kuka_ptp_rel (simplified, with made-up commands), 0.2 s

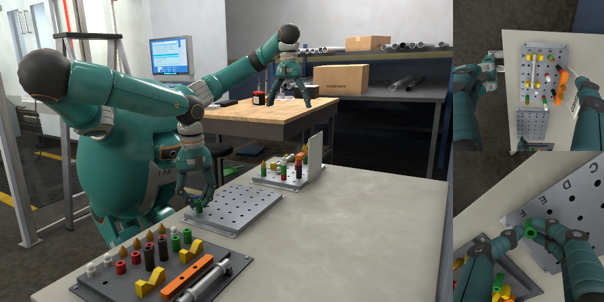R joints 133 76 -106 129 103 -69 15, 397 -178 42, 1 1 -100, 51 86 1, 8, tips 0 -13 146, 12 12 146, -12 12 147. L joints 137 97 -86 109 -63 104 43, 416 333 226, 0 0 -100, 100 -1 0, 126, tips 0 75 145, 12 -74 147, -12 -74 147. Torso joints 406. Base. Camera 908 -757 390, -56 78 -27, 82 57 -4

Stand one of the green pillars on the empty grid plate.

R: GRIP(14.5)
R: SET_thumb({thumb_x 0.0, thumb_y -8.0, thumb_z 1.5})
R: SET_index({index_x 0.0, index_y 7.1, index_z 1.2})
R: SET_middle({middle_x 0.0, middle_y 7.2, middle_z 1.4})
